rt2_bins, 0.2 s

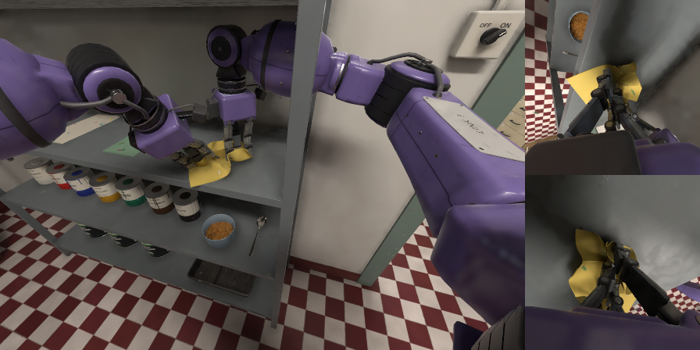R 657 -210 938, 0 0 -100, -100 5 0, 0. L 648 -102 958, 34 -42 -84, 92 -4 39, 0. Camera 213 -42 1232, 68 -38 -62, -48 -87 0

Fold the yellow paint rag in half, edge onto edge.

0 128 128 128 128 128 128 255 128 128 128 128 128 128 255
